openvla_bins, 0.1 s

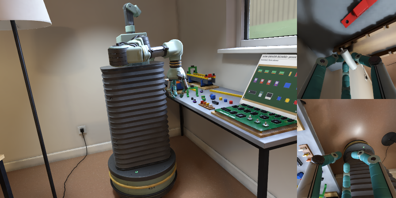R 150 -21 1084, 9 95 31, -92 -4 40, 30, tips 0 -23 147, 20 12 147, -20 12 147. L 34 -219 2196, 5 93 37, 31 33 -89, 17, tips 0 22 146, 11 -9 144, -11 -9 144. Base. Camera 1093, -10 -97 -24

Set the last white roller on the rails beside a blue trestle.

128 128 128 128 128 128 54 128 128 128 128 128 128 128 128 128 130 119 116 128 128 128 25 128 128 128 128 128 128 128 128 128 128 128 128
